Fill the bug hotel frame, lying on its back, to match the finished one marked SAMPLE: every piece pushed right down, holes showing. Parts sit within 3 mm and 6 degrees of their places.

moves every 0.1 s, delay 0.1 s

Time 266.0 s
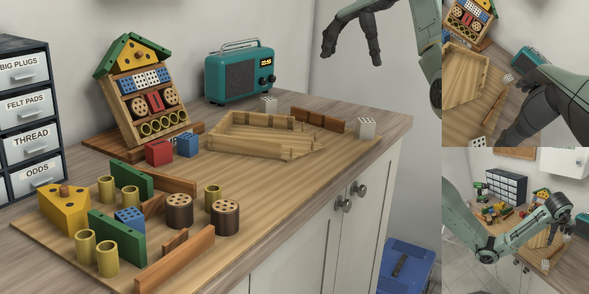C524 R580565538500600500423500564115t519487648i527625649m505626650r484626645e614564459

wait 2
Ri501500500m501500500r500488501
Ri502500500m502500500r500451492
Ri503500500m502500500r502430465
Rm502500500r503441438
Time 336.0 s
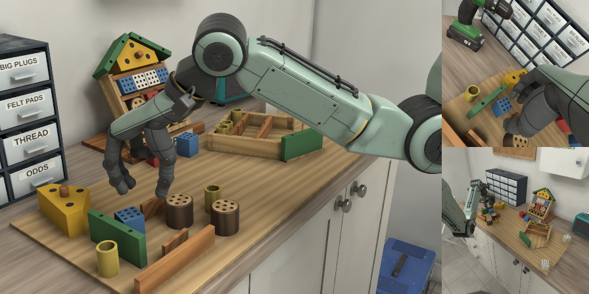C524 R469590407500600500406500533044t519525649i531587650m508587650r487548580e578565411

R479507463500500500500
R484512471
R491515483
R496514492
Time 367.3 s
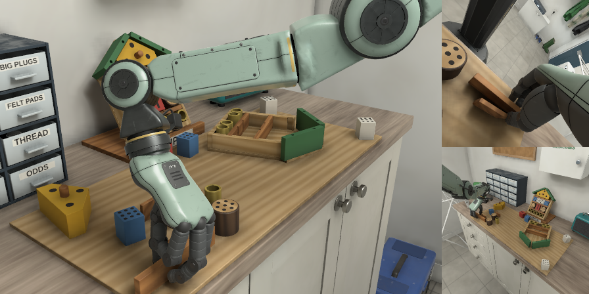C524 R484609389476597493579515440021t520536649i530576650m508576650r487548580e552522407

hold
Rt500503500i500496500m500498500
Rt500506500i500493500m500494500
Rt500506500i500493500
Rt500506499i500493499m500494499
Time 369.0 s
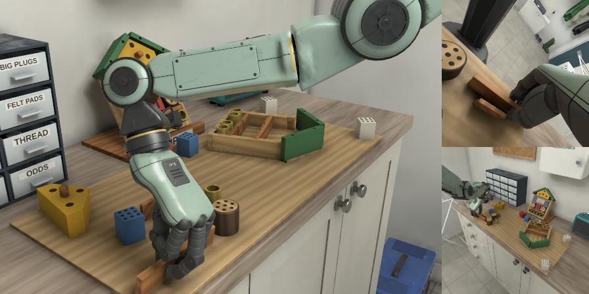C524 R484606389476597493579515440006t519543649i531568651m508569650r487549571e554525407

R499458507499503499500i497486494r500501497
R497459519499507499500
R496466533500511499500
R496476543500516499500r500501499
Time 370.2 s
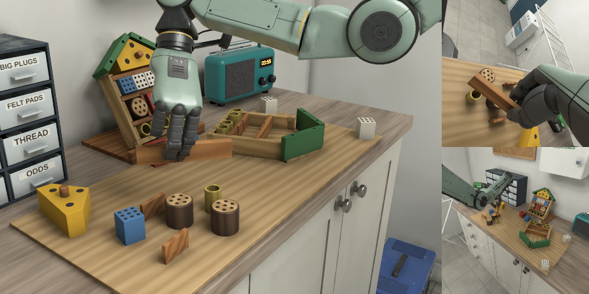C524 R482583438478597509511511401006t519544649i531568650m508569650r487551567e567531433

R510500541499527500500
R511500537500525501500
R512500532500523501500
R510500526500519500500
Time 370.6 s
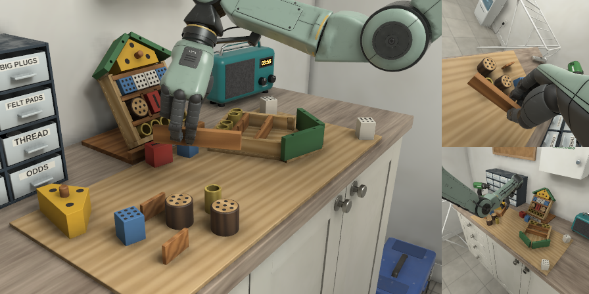C524 R486583455483597514476510404006t519544649i531568650m508569650r487551567e573535437

R508500519500514500500
R505500510
R501500503501502500500
hold
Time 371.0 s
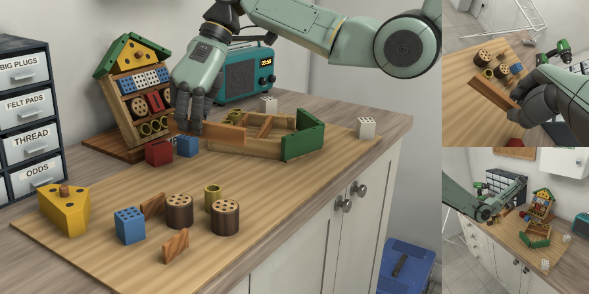C524 R489583464486598517455509411006t519544649i531568650m508569650r487551567e578538439

hold
hold
R500499500
Re499505501
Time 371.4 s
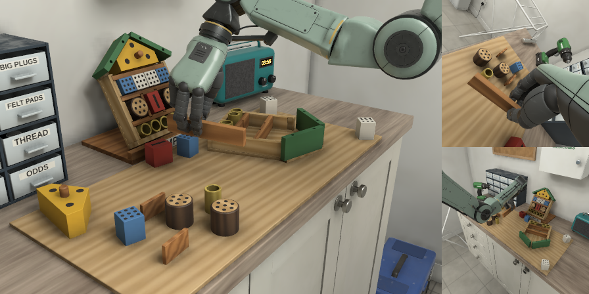C524 R489583464486597518455510411006t519544649i531568650m508569650r487551567e578538439

Re498510501
Re498513502
Re497514502
Re497515503
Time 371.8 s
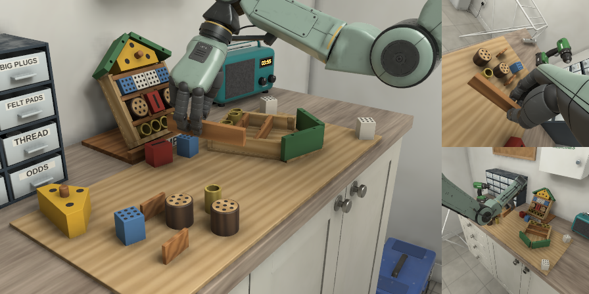C524 R489583464486597518455510411006t519544649i531568650m508569650r487551567e577543439

Re496515503
Re496514503
Re496513503
R500500500e497511502
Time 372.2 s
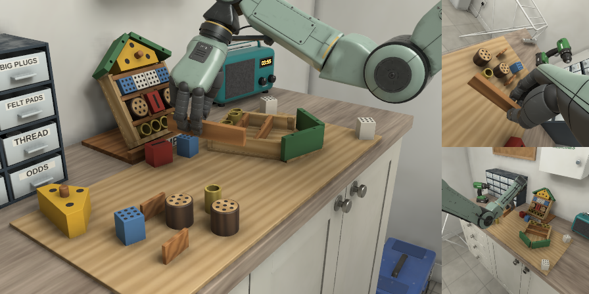C524 R489583464486597518455510411006t519544649i531568650m508569650r487551567e576548440

Re498508502
Rt505525490i497485494
hold
hold
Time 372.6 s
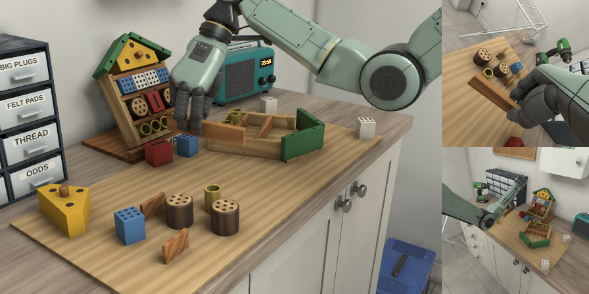C524 R489582464486597518455510411006t520544649i531568650m508569650r487551567e575552440

hold
R504501508500506500500
R508501518499512501500
R513500526499518501500
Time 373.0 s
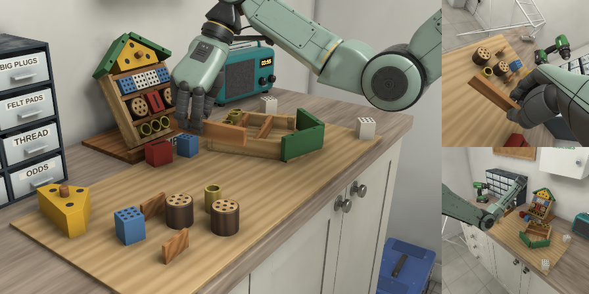C524 R490583467487597518447509416006t520544649i531568650m508569649r487551567e577553441

R518499531500523501500
R521500533500526501500
R522500533500526501500
R524500533500526500500
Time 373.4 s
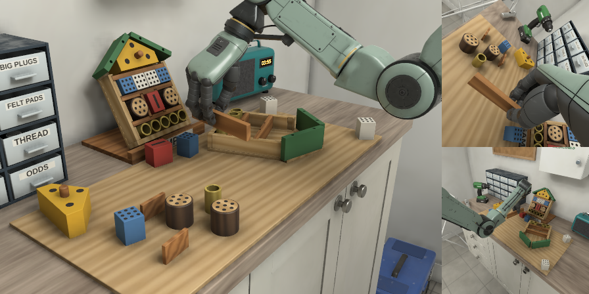C524 R498583480493598521422507437006t520544649i531568650m508569649r487551567e583556442

R526500534500526500500
R529500534500526501500
R532501534500526501500
R534500534501525501500
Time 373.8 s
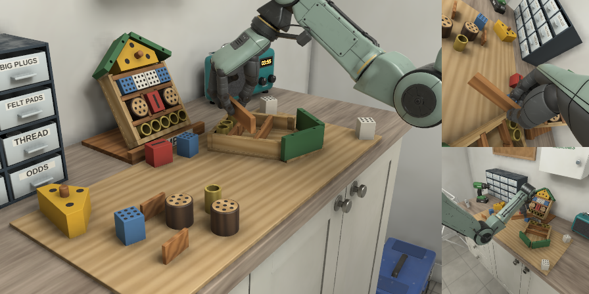C524 R512583498501598521403506478006t520544649i531568650m508569649r487551567e594561443

R536500533501524500500
R538500531501523500500
R539502530501522500500
R539506528501519500500
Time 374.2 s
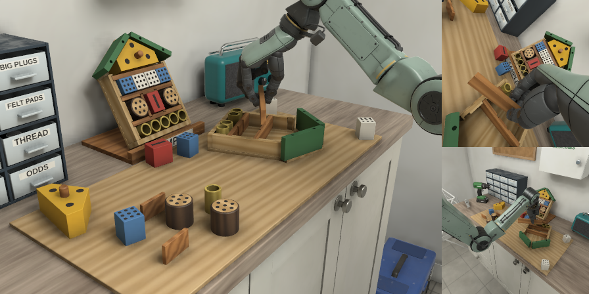C524 R526583511506598520401504510006t520544649i531568650m508569649r487551567e600564442

R536511524501516500500
R526519517501511500500
R514526509500505499500
R506525503500502499500
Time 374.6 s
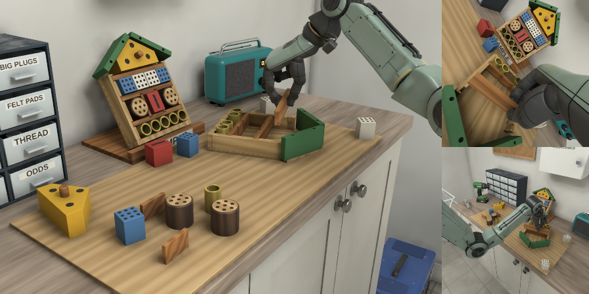C524 R539589521510598518405504531006t520544649i531568650m508569649r487551567e607566441

R501518500
R500509499
hold
R500500500
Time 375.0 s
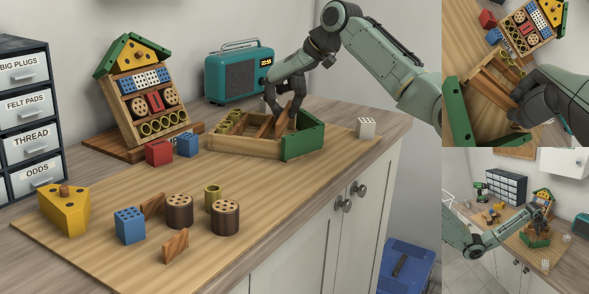C524 R540596521511598518405504532006t520544649i531568650m508569649r487551567e609568439

hold
hold
R500500499501500502500
R501501498502500503500
R502503498502500502500
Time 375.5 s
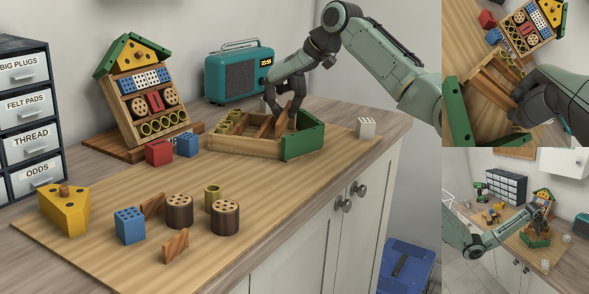C524 R540596521509598519405502531006t520544649i531568650m508569649r487551567e610568437

R501504500
R500504499
R499503497
R499502498498499501500
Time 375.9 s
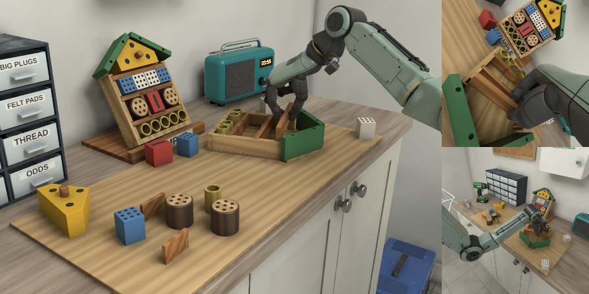C524 R540598520508598521405501532006t520544649i531568650m508569649r487551567e611569436

R500503500496499501500
R501504501497500501500
R501505501
R500506501
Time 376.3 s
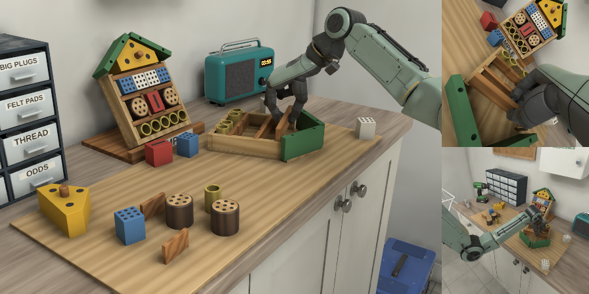C524 R540599520506598517405501531006t520544649i531568650m508569649r487551567e611569437

R500505500
R500505500
R500506500
R500506500
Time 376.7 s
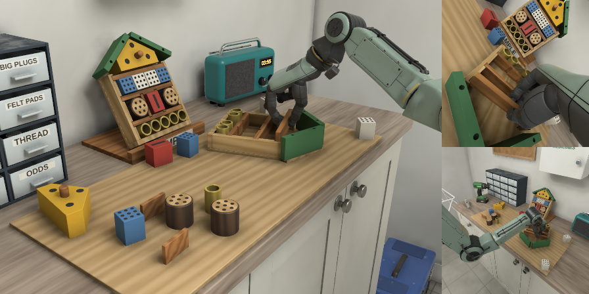C524 R540602520506598517405501531006t520544649i531568650m508569649r487551567e611569436

R500505500
R500505500
R500505500
R500506500
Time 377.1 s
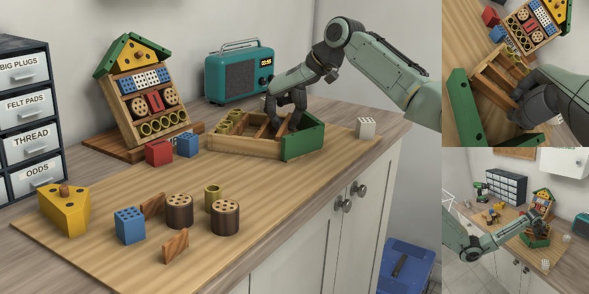C524 R540604520506598517405501531006t520544649i531568650m508569649r487551567e612569436

R500506500
R500506500
R500504500
hold
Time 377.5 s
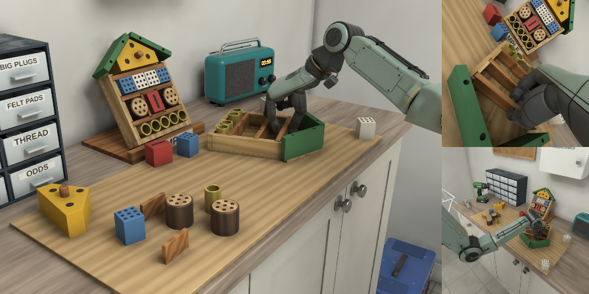C524 R540607520506598517405501531006t520544649i531568650m508569649r487551567e612569435

hold
Rt502513496i498492497m500494498
Rt500499500i500499500m500499500
Ri500501500m500501500
hold
Rt500500499i500501500m500501500
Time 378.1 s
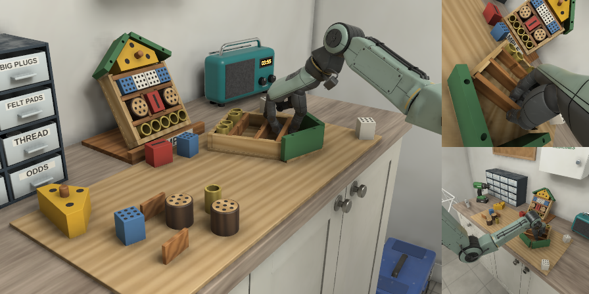C524 R540607520506598517405501531010t520541649i531570651m508570650r487551567e612569435

Ri500501500m500501500
Rt500496500i500505500m500505500r500500501
Rt500494500i500507499m500506500r500498506
Rt500496500i500505499r500497508
Ri500502500m500506501r500497508
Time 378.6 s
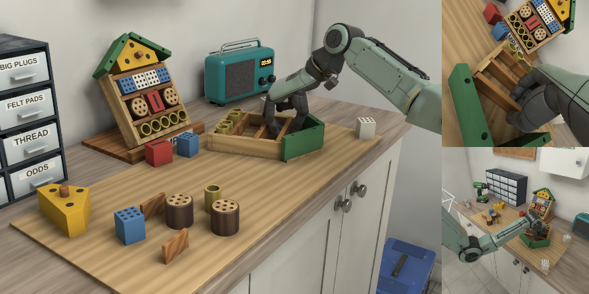C524 R541607520506598517405501531020t519536648i531576650m508574649r487549573e612569435

R499495500t500498500i500502500m500508501r500499506
R498485500t500495500i500505500m500512501r500500504
R493476494499499500500t500491500i500508500m500515500
R486470484499497500500t500489500i500510500m500514500
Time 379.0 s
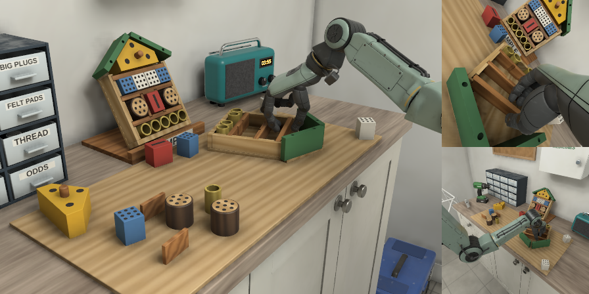C524 R540603520506598517405501531029t519533648i531580650m508583650r487548579e612569436

R479472474499494500500t500489500i500511500r500500501
R473480466498492500500m500502500
R470489462498491500500
R469495460498490501500
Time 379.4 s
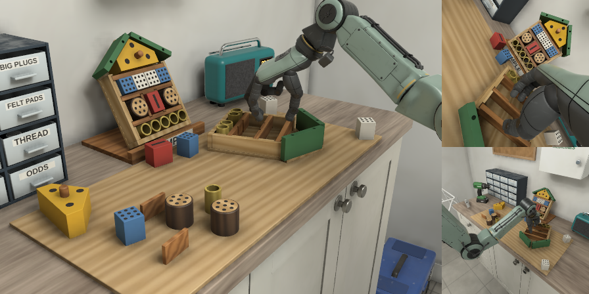C524 R530592507504599516402501521052t519521648i531592650m508594650r487548580e608569435

R468498460497490501500
R468500460497489501500
R468500460497488501500
R469500460497488500500
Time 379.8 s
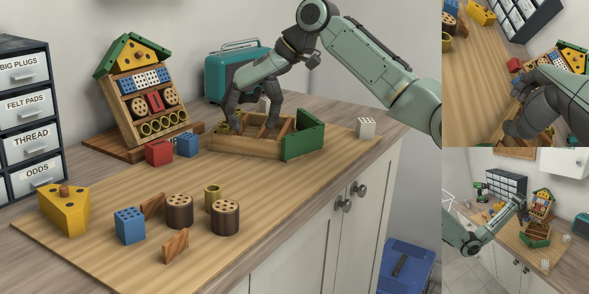C524 R517592488501599513400501505053t519521648i531592650m508593650r487548580e605569431

R468500461497487500500
R468500461497487501500
R469500461497488501500
R468500460497487500500
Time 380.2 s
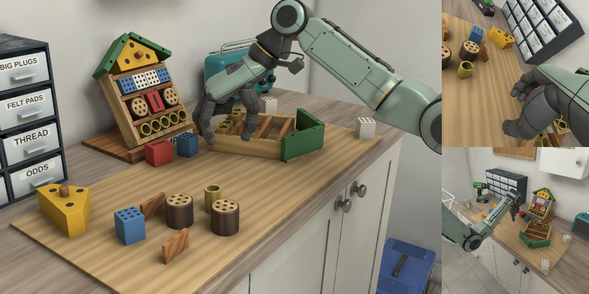C524 R501592468499600509401501484053t519521648i531592650m508593650r487548580e597567429

R468500460497487500500
R468500460497488500500
R468499461498488500500
R468499461498488501500
